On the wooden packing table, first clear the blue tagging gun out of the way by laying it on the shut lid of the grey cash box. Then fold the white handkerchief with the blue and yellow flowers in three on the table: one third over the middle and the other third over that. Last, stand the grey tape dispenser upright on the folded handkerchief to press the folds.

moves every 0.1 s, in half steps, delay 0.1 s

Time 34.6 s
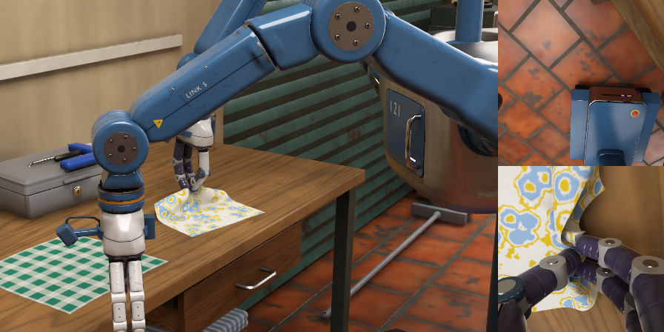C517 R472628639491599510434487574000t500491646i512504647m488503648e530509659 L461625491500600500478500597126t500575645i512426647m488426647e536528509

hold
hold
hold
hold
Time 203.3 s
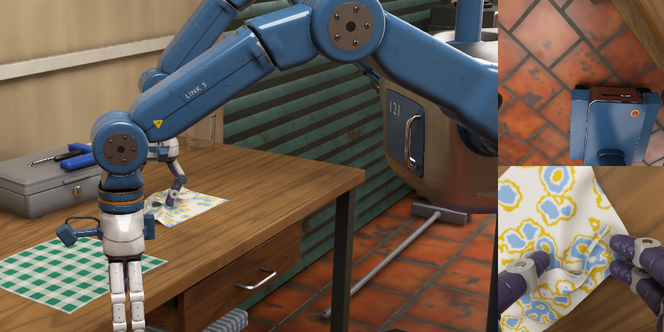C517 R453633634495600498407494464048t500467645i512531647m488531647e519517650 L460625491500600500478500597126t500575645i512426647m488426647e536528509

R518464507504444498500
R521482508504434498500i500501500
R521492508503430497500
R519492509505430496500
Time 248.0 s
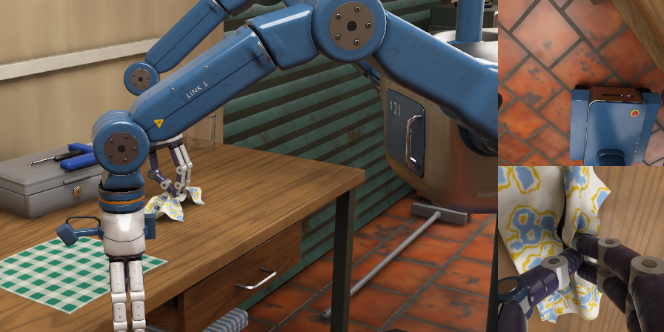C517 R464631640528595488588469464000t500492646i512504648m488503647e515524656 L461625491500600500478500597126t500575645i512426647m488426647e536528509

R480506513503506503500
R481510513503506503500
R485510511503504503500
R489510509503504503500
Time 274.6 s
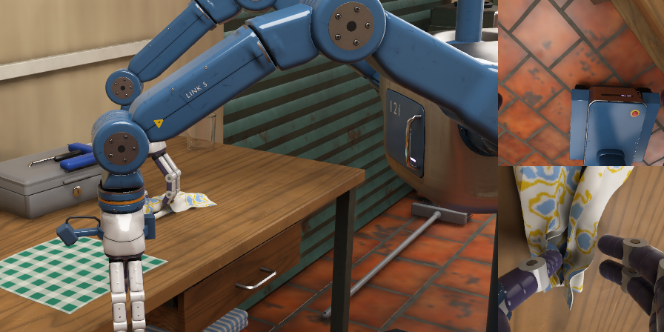C517 R456633629525596491591473470030t500475646i512523646m488523646e510527642 L461625491500600500478500597126t500575645i512426647m488426647e536528509

R490498507505500511500
R491500509502502510500
R487500510501500508500
R487500510502500505500
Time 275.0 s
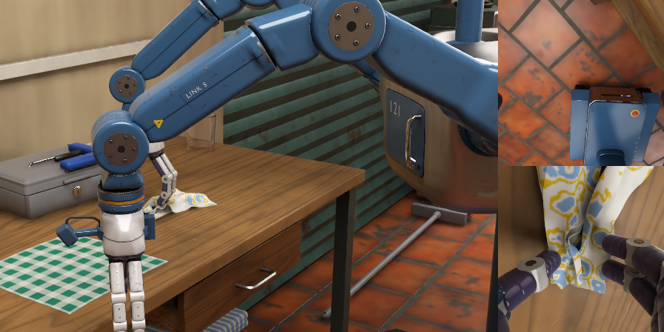C517 R452633630517598494593482469032t500475646i512524647m488524646e511526643 L461625491500600500478500597126t500575645i512426647m488426647e536528509

R487500510502500505500
R487500510
R491498509
R494498507
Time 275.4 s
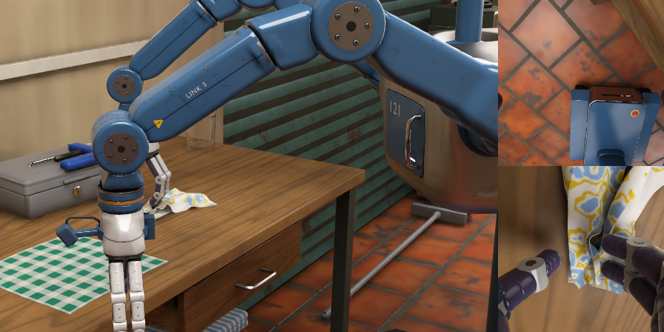C517 R448634632514599495594485469032t500475646i512524647m488524646e510528643 L461625491500600500478500597126t500575645i512426647m488426647e536528509

R498498505501502502500
hold
hold
hold
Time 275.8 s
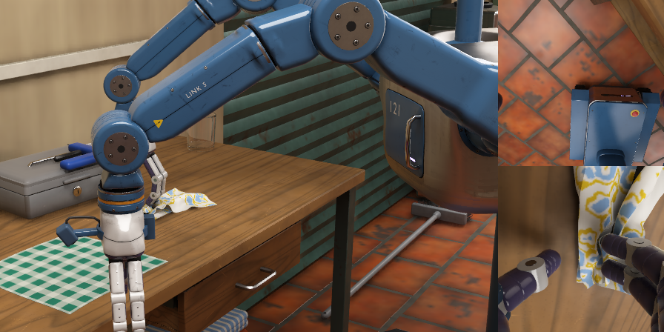C517 R447634632513599495594486468032t500475646i512524647m488524646e510528643 L461625491500600500478500597126t500575645i512426647m488426647e536528509

hold
R516478502505504511500t500503499i500498500m500499500
R529460502509508520500t500510497i500493498m500493498
R541460504509508526500t500504499i500497499m500498499
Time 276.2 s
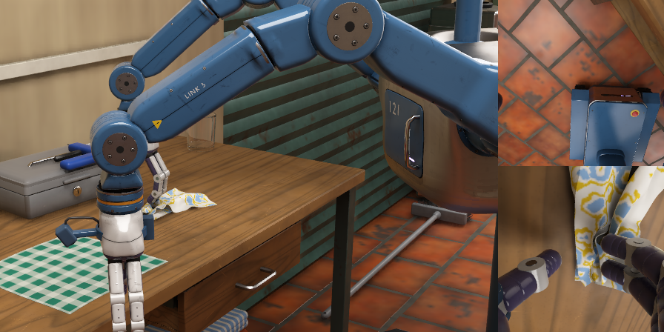C517 R448632632508600497594491467030t500476645i512523646m488524646e511525643 L460625491500600500478500597126t500575645i512426647m488426647e536528509

R546472506511506530500t500510497i500492498m500492498
R546482506513504529500t500500501i500499501m500500501
R546488506513506529500t500506498i500494499m500495499
R551498506515508528500t500495503i500503502m500502502
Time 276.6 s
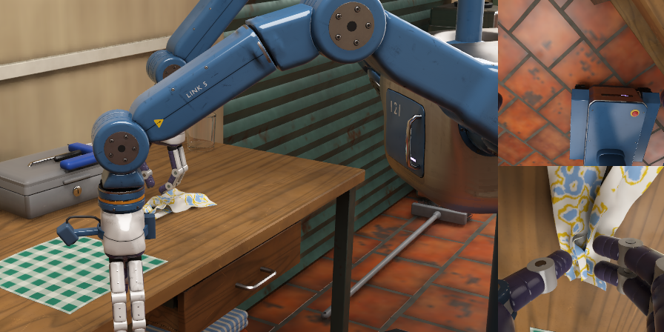C517 R457626633487599505592515463017t500484644i512518646m488518645e523512647 L461625491500600500478500597126t500575645i512426647m488426647e536528508

R551506506514508527500t500495502i500503501
R548510505511508526500
R542512506510508522500
R535512504508506518500
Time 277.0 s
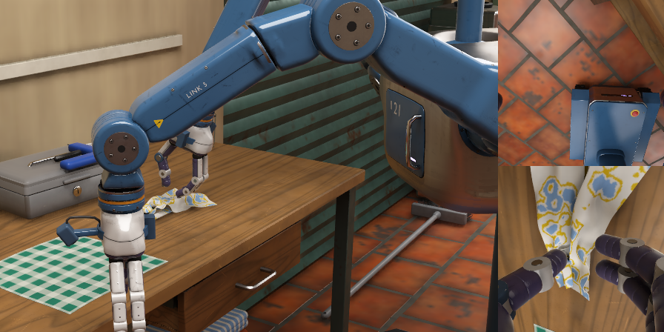C517 R466628633466593517584537460023t500480645i512520647m488520647e530505643 L461625491500600500478500597126t500575645i512426647m488426647e536528509

R528510503506504513500
R517506503
hold
hold
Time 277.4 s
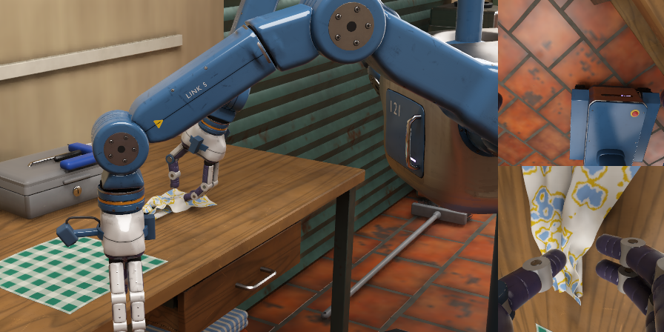C517 R469629633462590519581543460023t500479645i512520647m488520647e531504639 L461625491500600500478500597126t500575645i512426647m488426647e536528509

R506502504501500502500
R505502502
hold
R503502501
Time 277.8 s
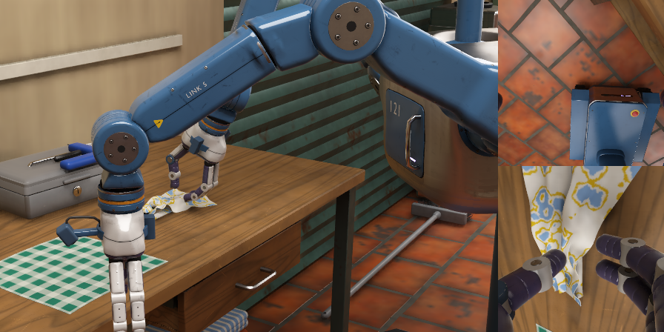C517 R469629633461590520581544460023t500479645i512520647m488520647e530504639 L461625491500600500478500597126t500575645i512426647m488426647e536528509

R493512490502496505500
R481522476505492511500
R477524468506492513500
R481522471505492511500
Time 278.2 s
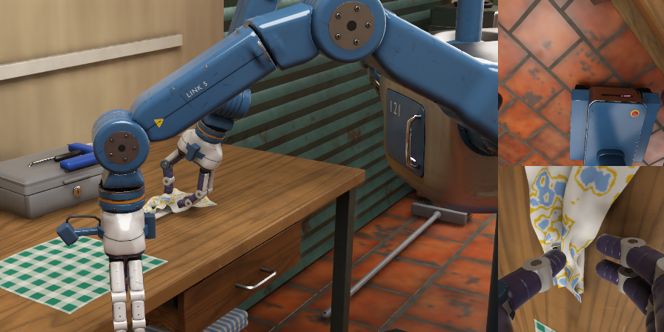C517 R465632629456587520580549464023t500479645i512520647m488520647e528506632 L461625491500600500478500597126t500575645i512426647m488426647e536528509

R484516483504494509500
R484512494502498510500
R485508500502500510500
R483502501
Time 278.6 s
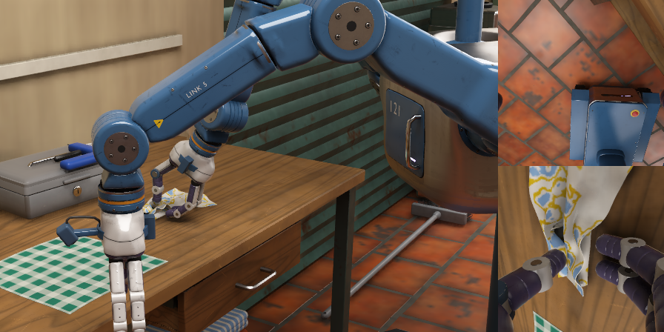C517 R459635626449583522577556468023t500479645i512520647m488520647e524511621 L461625491500600500478500597126t500575645i512426647m488426647e536528509

R487494501502500504500
R493490505
R491490509499500498500
R488492512498498496500
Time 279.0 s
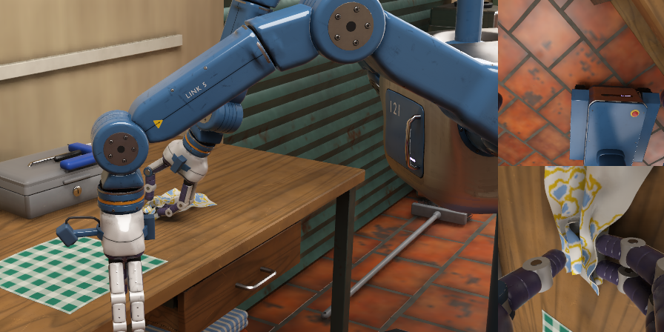C517 R456633626448582522576557468023t500479645i512520647m488520647e524511621 L461625491500600500478500597126t500575645i512426647m488426647e536528509

R486494513498500495500
R486496513497500493500
R487498510496500491500
R489498509496500491500
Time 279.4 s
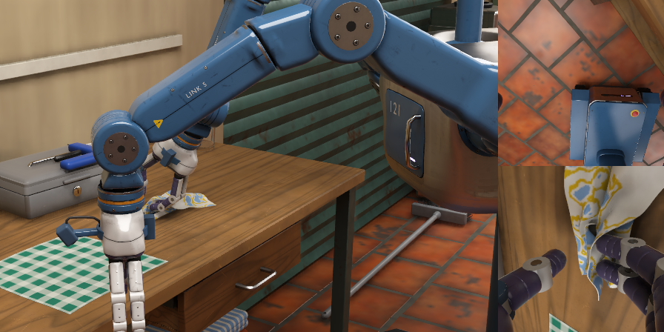C517 R452632628452586520579552468023t500479645i512520647m488520647e523511628 L461625491500600500478500597126t500575645i512426647m488426647e536528508

R491498510496500491500
R493498510496500491500
R493498510496500491500
R493498510498500490500
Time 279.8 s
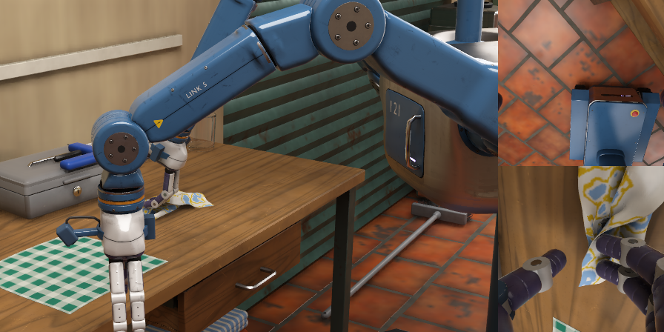C517 R448631630460590517583544466023t500479645i512520647m488520647e521512635 L461625491500600500478500597126t500575645i512426647m488426647e536528508

R493500510498500490500
R493500510496500491500
R493500510496500491500
R495500509497500493500
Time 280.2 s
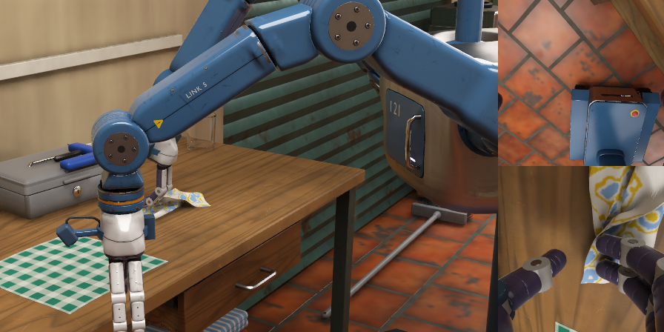C517 R446631631466593514586537465023t500479645i512520647m488520647e520513637 L461625491500600500478500597126t500575645i512426647m488426647e536528508

R494500507497500493500
R494500507497500493500
hold
hold
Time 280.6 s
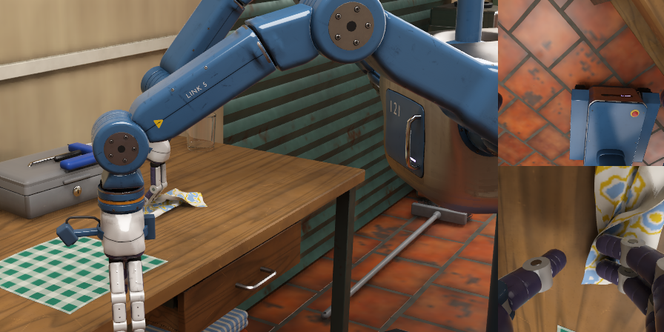C517 R444632631471595512588531464023t500479645i512520647m488520647e518515639 L461625491500600500478500597126t500575645i512426647m488426647e536528508

hold
hold
hold
hold
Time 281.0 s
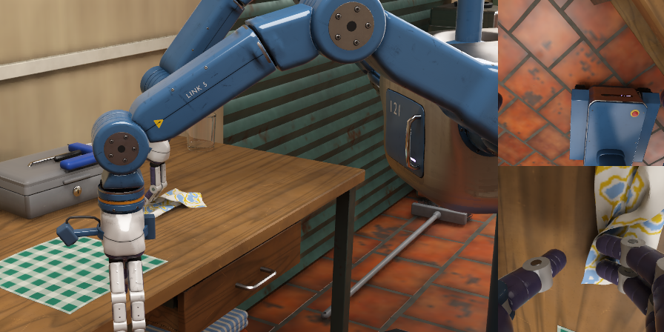C517 R444632631471595512588531464023t500479645i512520647m488520647e518515639 L461625491500600500478500597126t500575645i512426647m488426647e536528508

R506496504502502499500
R512482501502510499500
R518468496501518502500
R527470497502528504500
R535478500502534504500
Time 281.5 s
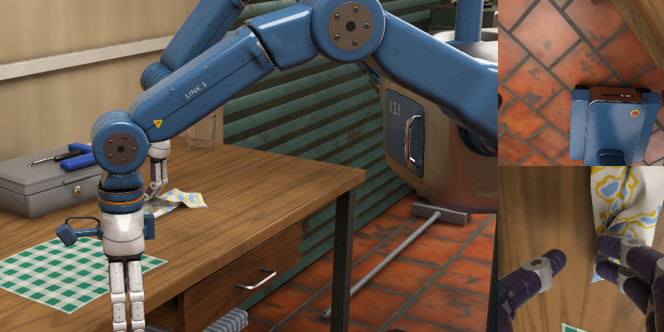C517 R445629631472595514585531458023t500479645i512520647m488520647e520513637 L461625491500600500478500597126t500575645i512426647m488426647e536528509

R538488501504536505500
R538492501504536505500
R538494501504536505500
R540496502504538505500
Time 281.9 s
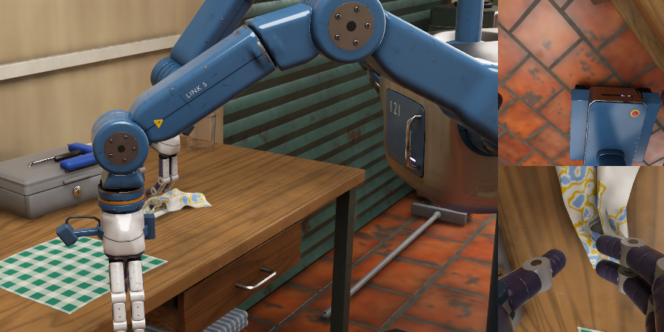C517 R452625630474594523571535439023t500479645i512520647m488520647e524509631 L461625491500600500478500597126t500575645i512426647m488426647e536528509

R541500504506538504500
R539506505506536504500
R537508505506532504500
R535508504506528504500
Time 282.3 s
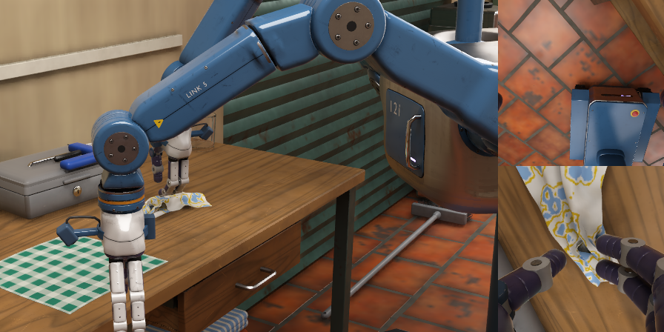C517 R460626631478592533550540423023t500479645i512520647m488520647e526508624 L461625491500600500478500597126t500575645i512426647m488426647e536528509

R528506503505522502500
R521504504503516501500
R512502503501508502500
hold
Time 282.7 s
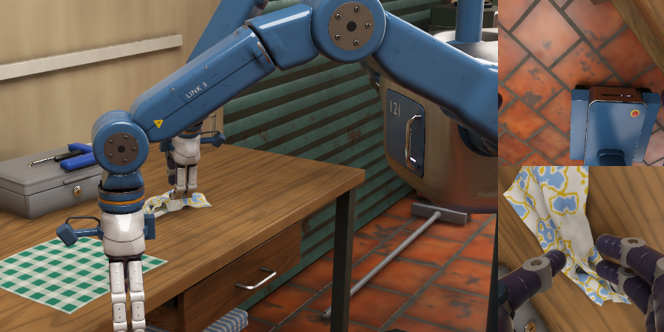C517 R466627631483590540536544417023t500479645i512520647m488520647e527508618 L461625491500600500478500597126t500575645i512426647m488426647e536528509

R503500501500500500500
R503498501
hold
R503498503t500497500i500502500m500502500
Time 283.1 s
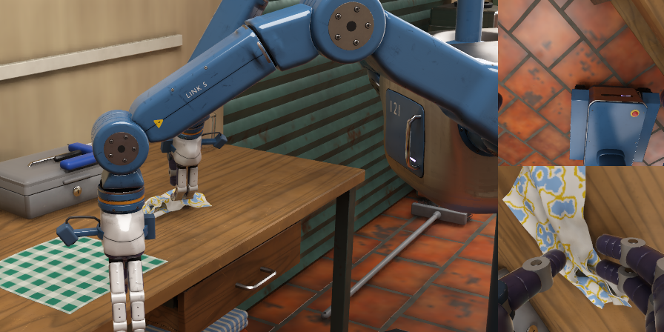C517 R466628631483590540535544417023t500479645i512520647m488520647e527508618 L461625491500600500478500597126t500575645i512426647m488426647e536528509

R506498508497494497500
R510496513493486494500t500498500m500502500
R513494519490478493500
R515492524488474492500
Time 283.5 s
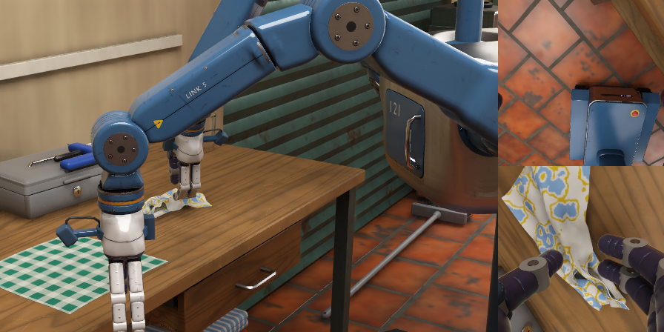C517 R467627633483592534544538419028t500477645i512522647m488522647e528506626 L461625491500600500478500597126t500575645i512426647m488426647e536528508

R514492527486474493500
R516494526485474491500
R516496526487472490500
R518500525489472490500
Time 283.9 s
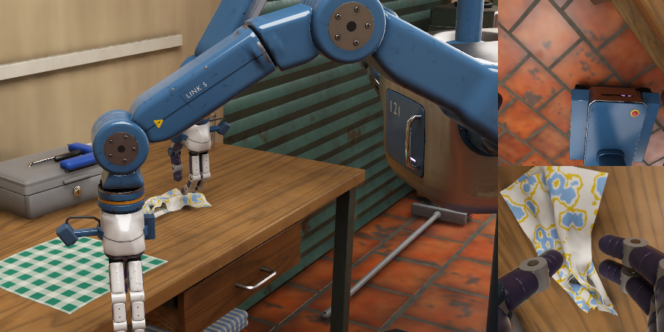C517 R469626637483596522560528425028t500477645i512522647m488522647e529505641 L461625491500600500478500597126t500575645i512426647m488426647e536528508

R518504525488474488500
R518508525489476485500
R520512526490476483500
R521512523491476484500
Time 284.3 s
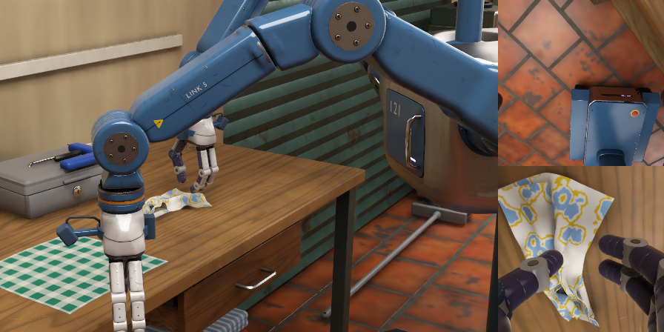C517 R472628641491599509578513438028t500477645i512522647m488522647e531510663 L461625491500600500478500597126t500575645i512426647m488426647e536528508

R518510521490478487500
R515508520491482489500
R516508517493484490500
R515504513497488493500
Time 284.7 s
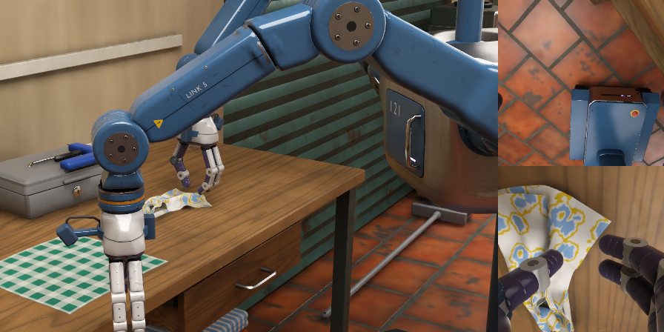C517 R475631644499600500587501450028t500477645i512522647m488522647e532515672 L461625491500600500478500597126t500575645i512426647m488426647e536528508

hold
hold
hold
R507512512499492498500
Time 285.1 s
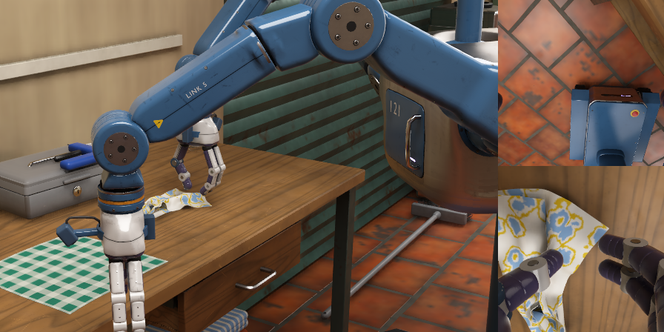C517 R475631644500600500588500452028t500477645i512522647m488522647e532516673 L461625491500600500478500597126t500575645i512426647m488426647e536528508

R507526516499484498500
R507526516500482500500
R508520514502486499500
R509514511502492499500
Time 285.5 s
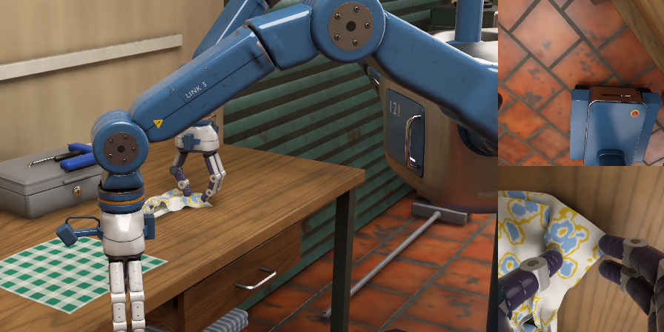C517 R475636646501600500593499463028t500477645i512522647m488522647e529519674 L461625491500600500478500597126t500575645i512426647m488426647e536528508

R510510507500496500500
R510508507
R510508507
hold
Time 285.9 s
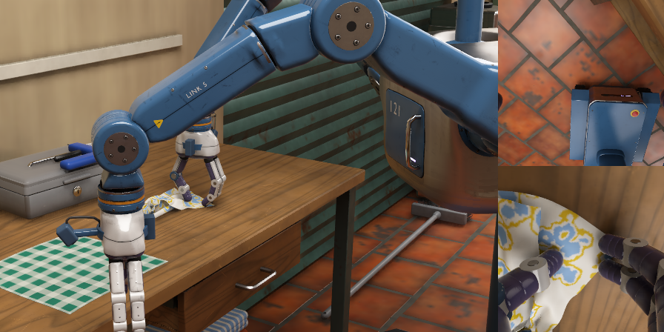C517 R475638647500600500594499465028t500477645i512522646m488522647e528520674 L461625491500600500478500597126t500575645i512426647m488426647e536528508

hold
hold
R507502506t500504500i500496500m500495500
R505502507
Rt500504500i500496500m500495500
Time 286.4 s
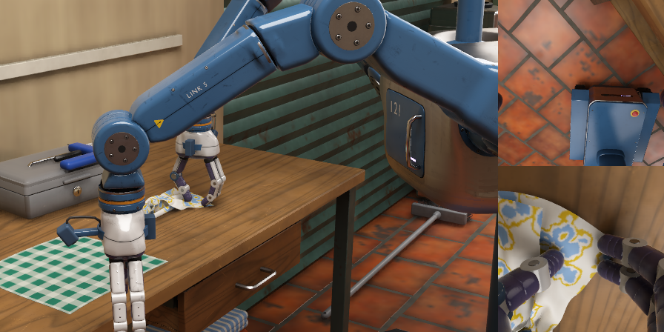C517 R475638647500600500594500465023t500479645i512519646m488519646e528520674 L461625491500600500478500597126t500575645i512426647m488426647e536528508

R508502508t500504500i500496500m500495500
R508502508t500504500i500496500m500495500
Rt500504500i500496500m500496500
R508502508t500504500i500496500m500496500
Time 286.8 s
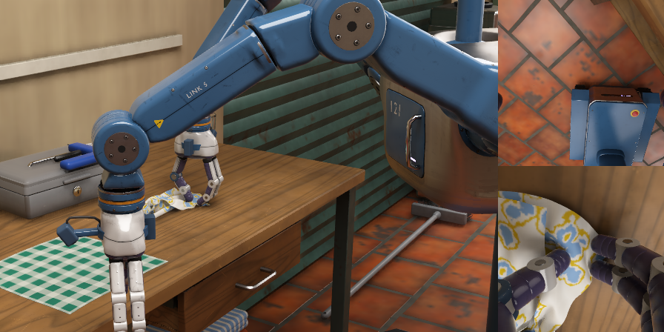C517 R474638647500600500594500465014t500483645i512515646m488514646e528520674 L461625491500600500478500597126t500575645i512426647m488426647e536528509

Rt500504500i500496500m500496500
R507502506t500504500i500496500m500496500
R507502506t500504500i500496500m500496500
Rt500503501i500496501m500496501
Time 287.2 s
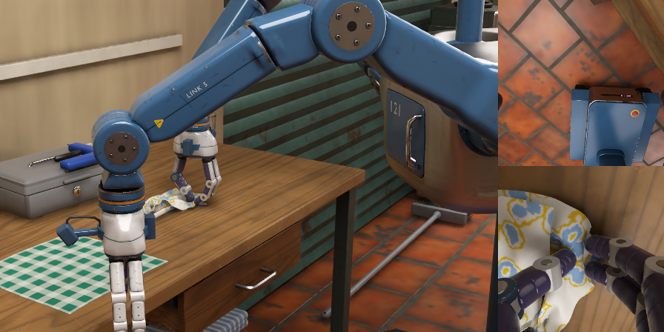C517 R474638647500600500594500465004t500489645i512510646m488509646e528520674 L461625491500600500478500597126t500575645i512426647m488426647e536528509

R508500508t500503501i500496501m500496501
R506502508t500504500i500496500m500495500
Rt500505500i500495500m500494500
R505502507t500505500i500495500
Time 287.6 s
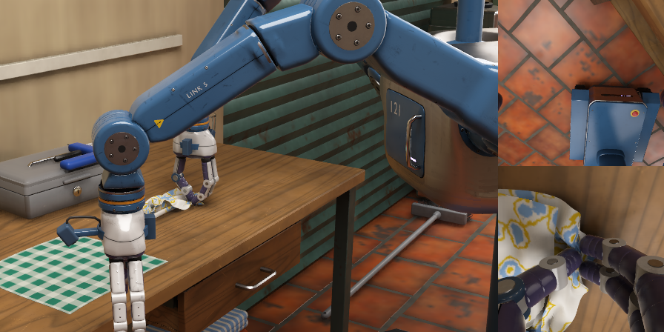C517 R474638647500600500594500465000t500492645i512507647m488505647e528520674 L461625491500600500478500597126t500575645i512426647m488426647e536528509

Rt500501500i500494500
Rt500503499i500497499m500497499
Rt500507497i500495497m500494497
Rt500510496i500494497m500492497
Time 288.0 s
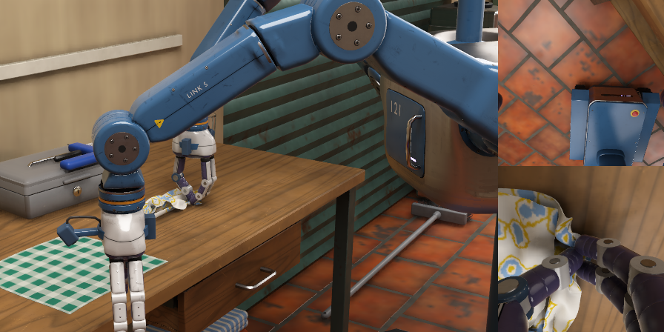C517 R473638647500600500594500465000t500493646i512503647m488502647e527520673 L461625491500600500478500597126t500575645i512426647m488426647e536528509

Rm500493497
hold
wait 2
R510496507
R510488507
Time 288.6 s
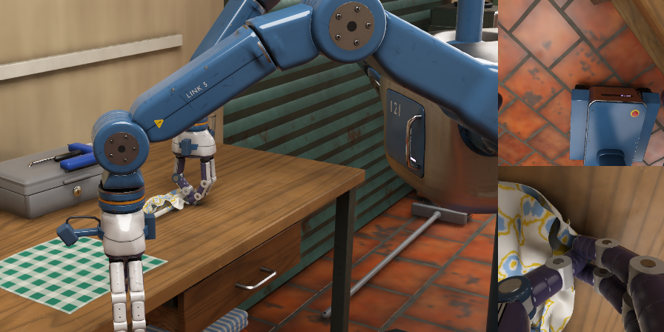C517 R473638647500600500594500465000t500496645i512502646m488500646e527520673 L461625491500600500478500597126t500575645i512426647m488426647e536528509

R507484506i500495498
R509482505
R509480505
R510482507
